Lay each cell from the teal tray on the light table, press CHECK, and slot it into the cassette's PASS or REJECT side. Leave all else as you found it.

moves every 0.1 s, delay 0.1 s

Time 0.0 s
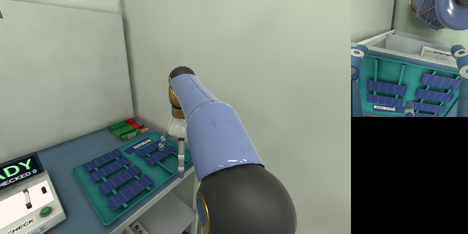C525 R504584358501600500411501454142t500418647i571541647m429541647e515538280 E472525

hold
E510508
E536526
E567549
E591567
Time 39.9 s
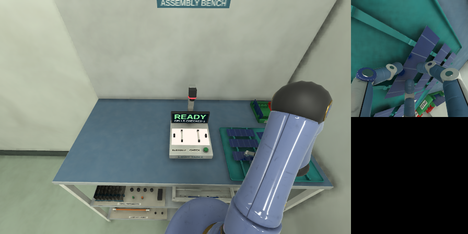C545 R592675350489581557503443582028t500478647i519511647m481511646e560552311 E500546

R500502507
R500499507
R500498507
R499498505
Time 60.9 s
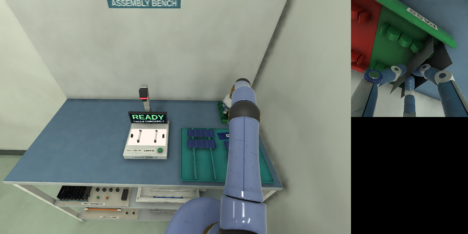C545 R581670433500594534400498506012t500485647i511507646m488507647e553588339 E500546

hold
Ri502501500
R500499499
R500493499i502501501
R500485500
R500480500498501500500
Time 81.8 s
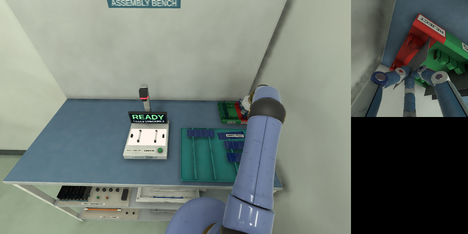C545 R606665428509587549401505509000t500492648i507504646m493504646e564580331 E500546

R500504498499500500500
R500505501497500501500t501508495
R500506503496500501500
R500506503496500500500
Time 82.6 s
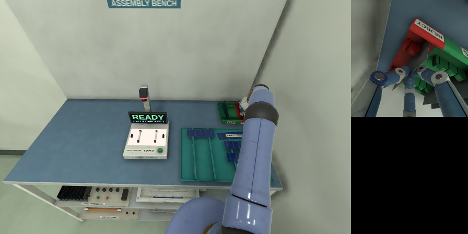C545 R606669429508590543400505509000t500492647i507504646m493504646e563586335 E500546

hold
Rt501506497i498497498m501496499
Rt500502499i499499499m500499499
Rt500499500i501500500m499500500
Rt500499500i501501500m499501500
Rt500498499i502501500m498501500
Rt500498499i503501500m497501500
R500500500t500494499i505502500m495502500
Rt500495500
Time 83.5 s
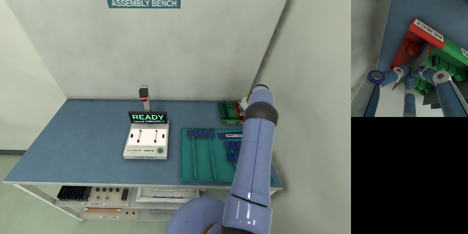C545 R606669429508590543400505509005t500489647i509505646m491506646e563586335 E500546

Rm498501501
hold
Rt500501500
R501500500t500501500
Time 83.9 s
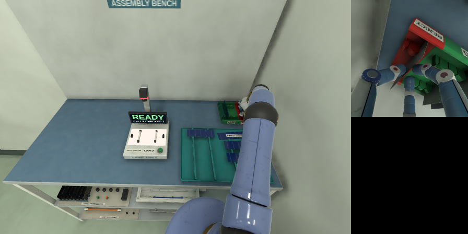C545 R606669429508590543400505509014t500484647i512507646m487507646e563586335 E500546

R502499500
R501493500
R500486500
R499480499499500500500
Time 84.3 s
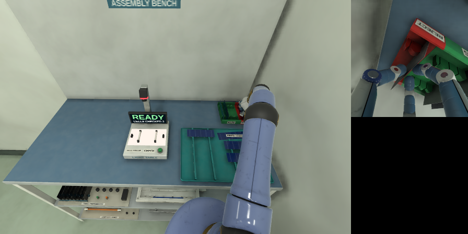C545 R606668429508590543400505509013t500485646i513507646m487507647e563586334 E500546

R497476498497502501500
R489475495496506502500
R479477490495511504500
R469484483494517507500
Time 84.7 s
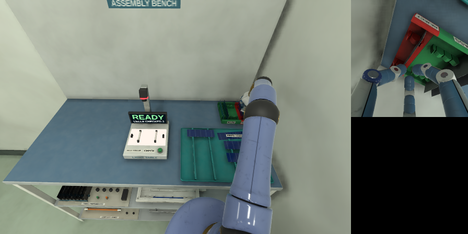C545 R604659428508592539401504512013t500485646i513507646m487507647e561582334 E500546

R461493477494523510500
R454499473496527511500e463472491
R449502471497530512500e459472488
R446502469499531512500
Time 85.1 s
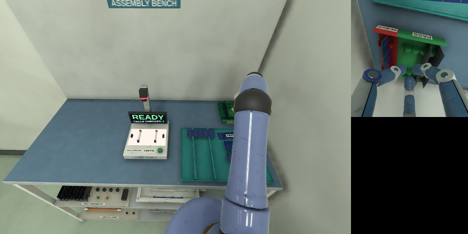C545 R588655419507595531410493542013t500485646i513507646m487507647e548570331 E500546

R446502469501530511500
R445502468504530510500
R446503469507531509500
R446502468509531509500
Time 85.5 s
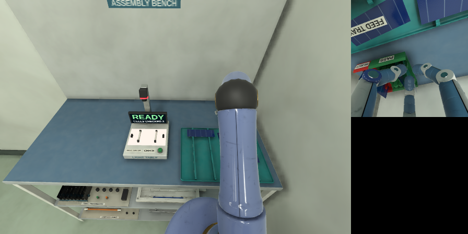C545 R564656406505595532440478576013t500485646i513507646m487507647e532556322 E500546

R446501467511530508500
R448501469513528507500
R452502472513526505500
R462507478511521504500
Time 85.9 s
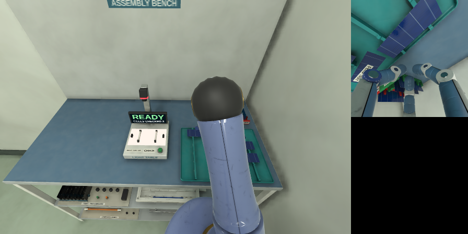C545 R541657394511589545481458589013t500485646i513507646m488507647e515547307 E500546

R471512484510515502500
R484518490507509501500
R492519495504504500500
R498513498502501500500
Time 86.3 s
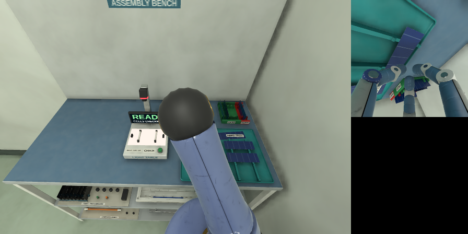C545 R528661387520582554504444583013t500485646i513507646m488507647e502548301 E500546

hold
hold
hold
R508506501t500497500i503502500m497502500
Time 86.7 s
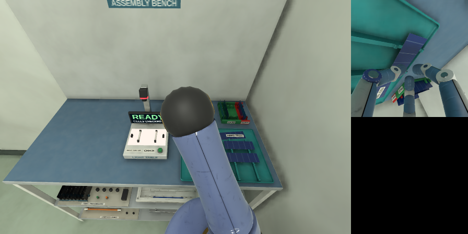C545 R528664386521581555505443582013t500485646i513507646m488507647e503549303 E500546

R516511501499499500500t500493500i506504500m493504500
R519513501
R516513501500498501500
R509514502
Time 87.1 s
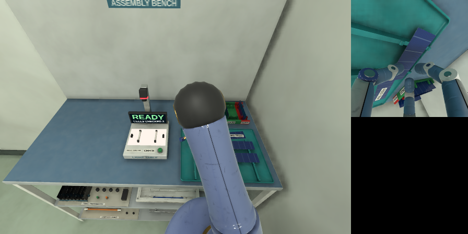C545 R533668386520581555504443582024t500480646i517510646m483510646e510549308 E500546

R503513504e512507514
R499510506500500500500e505507511
R500507507
R500504508
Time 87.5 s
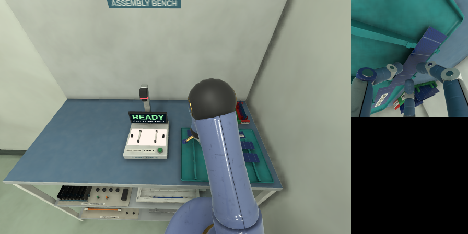C545 R535674388519581555503443582028t500478646i519511646m481511647e516552314 E500546

R500502508
R500499507
R501497507
R500498504
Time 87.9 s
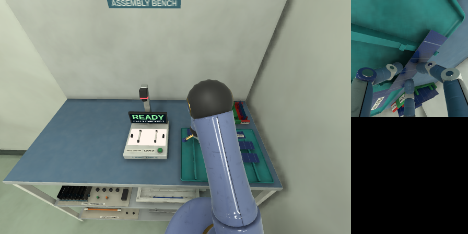C545 R535675391519581555503443582028t500478647i519511646m481511647e516554316 E500546

hold
hold
hold
R500496502t500505500i496498500m504498500
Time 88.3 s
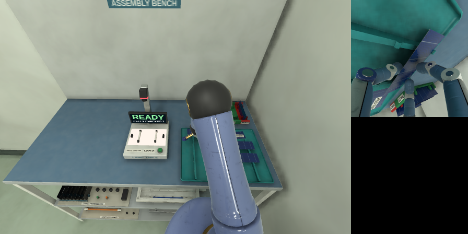C545 R535675392519581555503443582028t500478647i519511646m481511647e516554316 E500546

R500492504
R501492504t500505500i496498500m505498500
R501494503t500505500i496498500m505497500
R501495503t500505500i496498500m505497500
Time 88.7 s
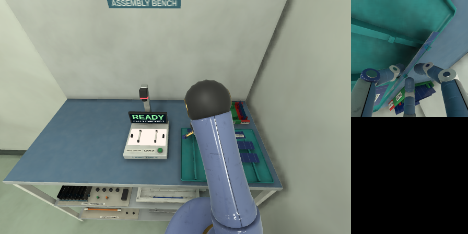C545 R535672394519581555503443582018t500484647i515509646m485509647e515553315 E500546

R500496502t500505500i496497500m505497500
R499497501t500505500i496497500m505497500
R500497501t500505500i496497500m505497500
R501498502t500505500i496498500m505497500
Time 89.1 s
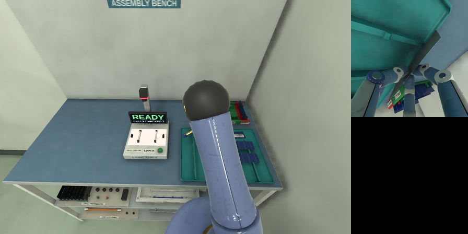C545 R535670395519581555503443582006t500490647i510506647m491506647e514553314 E500546

Rt500500499i496497500
R500499500t500499499i495497500m500499499
R500498500t500503499i498499499m503497498
R499490500t500507498i495497496m507495496
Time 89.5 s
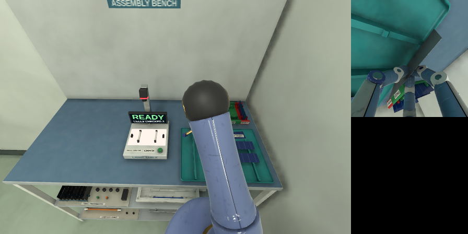C545 R535670395519581555503443582002t500490647i507504648m493504647e513553314 E500546

R496481499t500509497i494496495m509495495
R489475497t500507497i493495495
R479474494
R465480490i494496497
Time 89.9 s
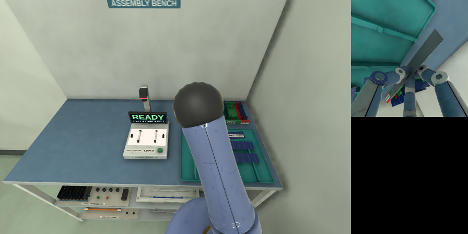C545 R532662394519581555503443582000t500492647i507505646m494504647e508550308 E500546

R453487487i494496496
R444492485
R439494484
R437496483
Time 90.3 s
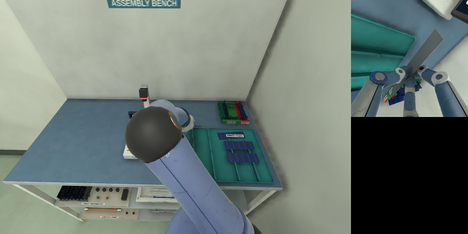C545 R511656389519581555503443582000t500492647i507505646m494504647e488553294 E500546

R438497483
R438496482e462531458
R441495482e469530461
R445495483e477526467
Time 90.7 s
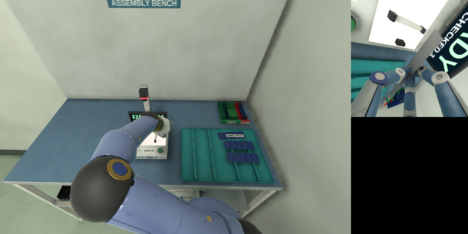C545 R484654381519581555503443582000t500492647i507505646m494504647e469564276 E500546

R450497485e483523475
R460500492e487520486
R471503500e491516497
R483507508e494512506
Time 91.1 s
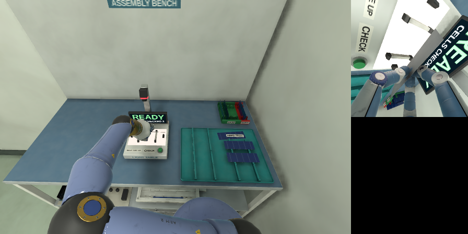C545 R464653377520581555503443582000t500492647i507505646m494504647e461575266 E500546

R493509512e496510511
R498506509
Rt500507496
hold
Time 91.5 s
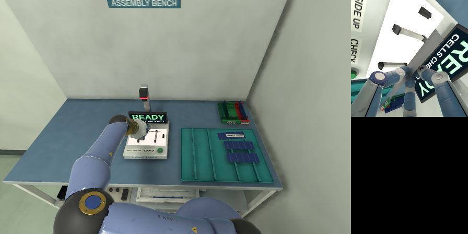C545 R461656380520581555503443582000t500492647i507505646m494504647e458580269 E500546

hold
R498506507499499499500
R497512512499499498500
R499512511499499498500
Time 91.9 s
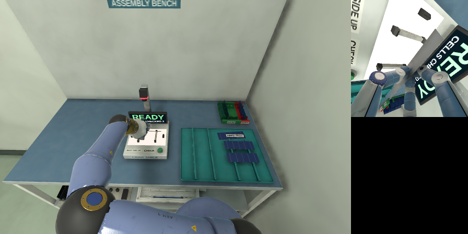C545 R460658382520581555502444583000t500492647i507505646m494504647e458580271 E500546

R500509505
R500505501
R501503500
R501501500
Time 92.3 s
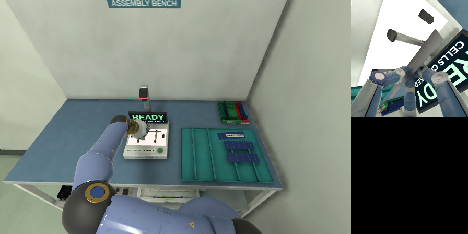C545 R460661384521582554501445583000t500492647i507505646m494504647e457584274 E500546

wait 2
Rt500503498i497498498m504497498
Rt500499500i499500500m501500500
R500500499i501500500m499501500
Rt500499500i501501500m498501500
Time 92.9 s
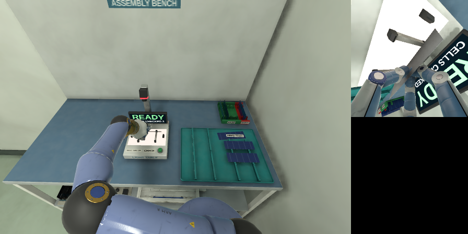C545 R460661384520582554501444583001t500491647i507505647m494505647e457584274 E500546

R500501498t500498500i502501500
R500502498t500498500i502501500m497501500
R501503498501500501500t500492500i507504500m492504500
R502506497502500502500t500489500i510505500m489506500
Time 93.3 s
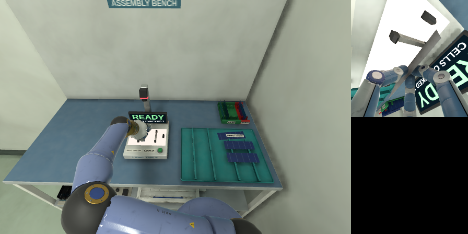C545 R460662384520581554501444583006t500488647i509506647m491506647e457584273 E500546

R502509495
R500509493500500501500m495502500
R500506492
R501502490m499500500
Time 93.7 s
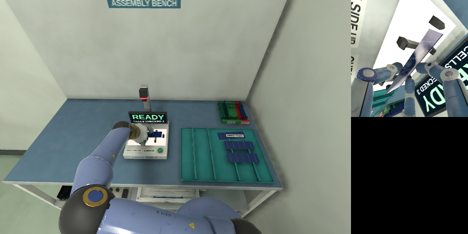C545 R461666381519581556502443582027t500478647i518511647m482511647e457583272 E500546

R502497486
R505493484
R515491484500499503500
R526490483500496506500
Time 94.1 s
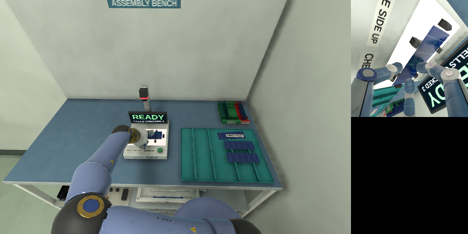C545 R462664375518581556502443582028t500478647i519511647m481511647e458581267 E500546

R535489480500494509500
R538490478500493510500
R530497483500495507500
R519506492
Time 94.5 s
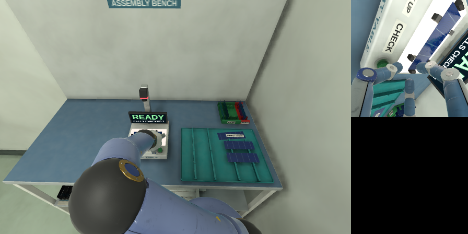C545 R476660367502582558502442582028t500478647i519511647m481511647e475556270 E500546

R507513498
R502514500
R501510500
R500504499t500499500
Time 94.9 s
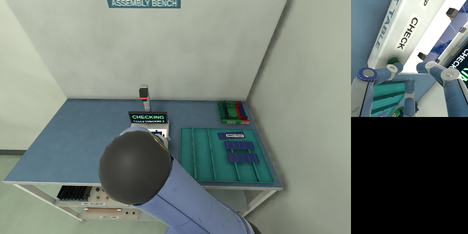C545 R479665365501582558502442582027t500480646i519511647m481511647e484550278 E500546

R499493500
R495484502t500496501
R480483507
R465488512t500499500
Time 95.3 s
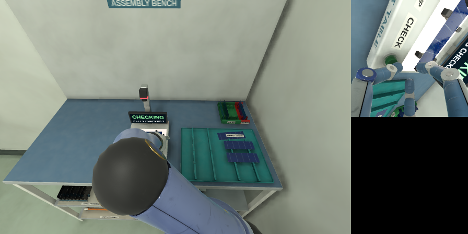C545 R477661366501582557502443582028t500478647i519511647m481511647e483550275 E500546

R460495518
R465500521t500501500e470533497
R479502514500500500500e482522501
hold
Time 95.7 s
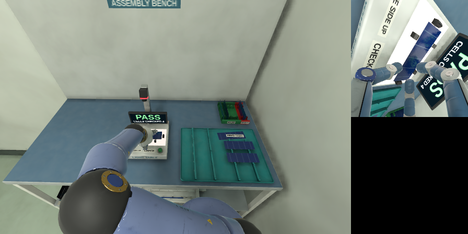C545 R462660374502582557502443582028t500478647i519511647m481511647e469562270 E500546

hold
R501499500
hold
hold
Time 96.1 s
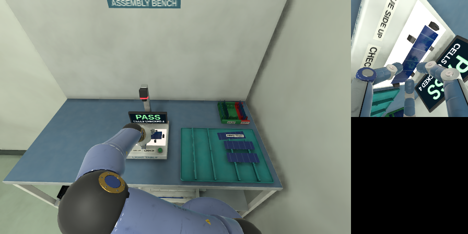C545 R461660374501582557502443582028t500478647i519511647m481511647e468564270 E500546

hold
R501499501
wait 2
R500500500
hold
R497503502500503496500t500497500i503501500m497502500
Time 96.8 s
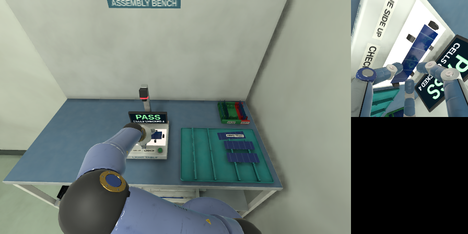C545 R462659374501582557502443582028t500478647i519511647m481511647e468564270 E500546

R492507505500508488500
R486509508500512482500
R484510509500514481500t500499500
R489510509500511485500
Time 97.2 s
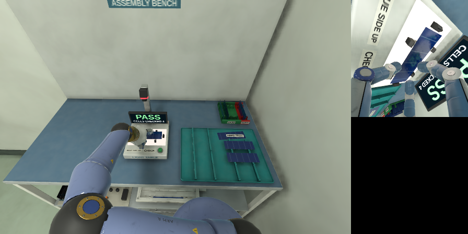C545 R459662376519581555502443582033t500475647i521512647m479513647e457583266 E500546

R496510507501505492500
R500508507
R500504508
R500500508
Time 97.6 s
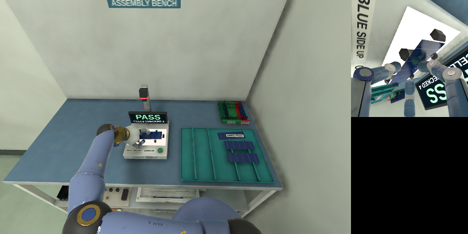C545 R457666379536577553502443582034t500475647i522512647m478513647e452598270 E500546

R500498508
R500497506
hold
hold
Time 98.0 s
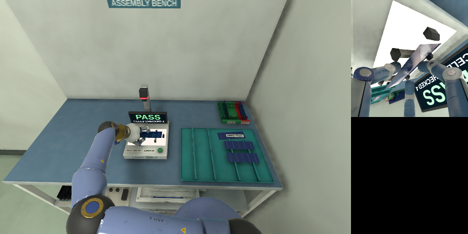C545 R457665383536577553502443582034t500475646i522512647m478513647e453599272 E500546

hold
R501496500t500503500i497499500m503498500
R501493501t500505500i495498500m505497500
R501492501t500505500m505497500
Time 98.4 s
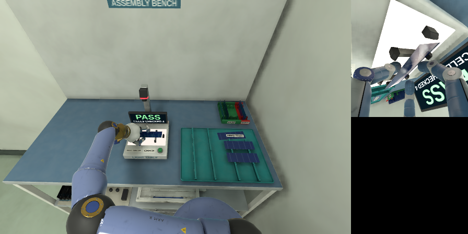C545 R457665383536577553502443582033t500476647i521512647m479513647e453598272 E500546

R501493501t500505500i495497500m505497500
R500494501t500505500i496497500m505497500
R500495501t500505500i495497500m505497500
R500496501t500505500i495497500m505497499
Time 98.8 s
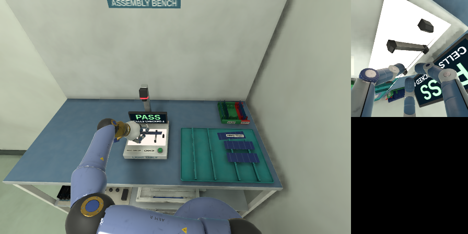C545 R457662383536577553502443582019t500483647i516509647m485509647e453596273 E500546

R500497501t500505500i495497500m505497499
R500498501t500505500i495497500m505497500
R500498501t500505500i495497500m504497500
Rt500505500i495497500m504497500
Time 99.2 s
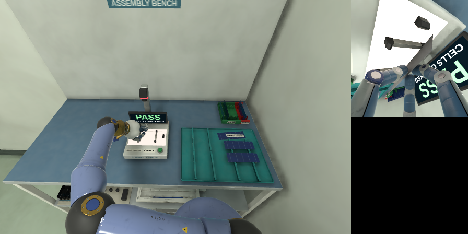C545 R457661384536577553502443582006t500489647i510506647m491506647e453596273 E500546

R501499500t500501499i496498499
Rt500503498i495497497m505497497
R500498499t500506497i493495495m507496495
R502490496t500506497
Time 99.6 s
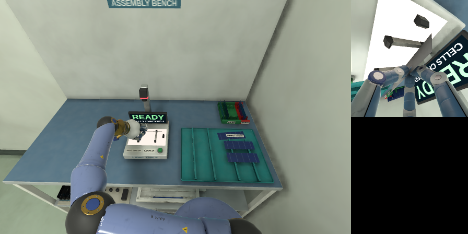C545 R457660384536577553502443582001t500490647i507504647m493504647e453595273 E500546

R506482494499498500500t500506497i493496496m507496496
R517480496497495500500e506477493
R530482501496491500500e511468497
R546486509495485499500e520454508
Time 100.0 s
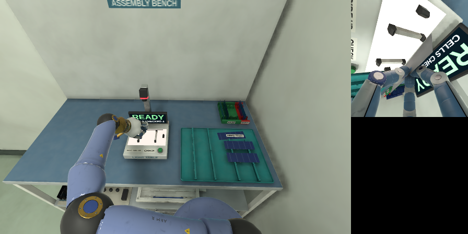C545 R460654382534578553499444583000t500491646i506504647m494504646e455589271 E500546

R559491515493480498500e532443523
R566494518492478498500e544439535
R569495518492477497500
R568497518492477496500
